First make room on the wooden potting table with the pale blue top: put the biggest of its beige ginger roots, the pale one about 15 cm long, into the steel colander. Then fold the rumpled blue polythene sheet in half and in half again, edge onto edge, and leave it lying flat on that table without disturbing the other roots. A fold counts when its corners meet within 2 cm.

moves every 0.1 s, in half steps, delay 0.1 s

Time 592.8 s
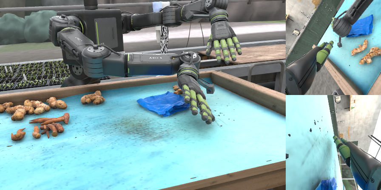C518 R522567405445569453540473413029t556604574i527641599m505654602r483642602l460623585e461532453 L566541472510599499516500599029t555396575i527357597m504347602r482355598l460377585e535502564

R501490510498490504500r499502497
R501486514496484506500r499502497e487492487
R503482518496480508500
R503482516496482508500r500502497
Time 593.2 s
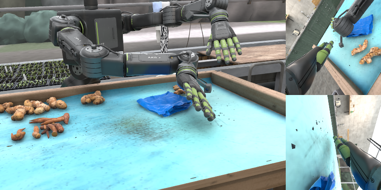C518 R523565406447567448547472416029t556604574i527641599m505654602r483643600l460623585e459531451 L566541472510599499516500599029t555396575i527357597m504347602r482355598l460377585e535502564

R501486512496488506500
R500492508498494504500
R500496504r500502497
hold
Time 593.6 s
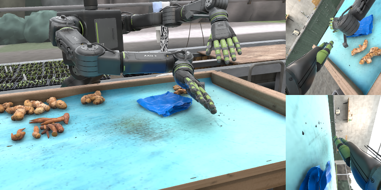C518 R524563408449563441556472422029t556604574i527641599m505654602r483642601l460623585e457530449 L566541472510599499516500599029t555396575i527357597m504347602r482355598l460377585e535502564

hold
R500498502504498496500r500503497
R502500502508496494500
R506504500513492491500
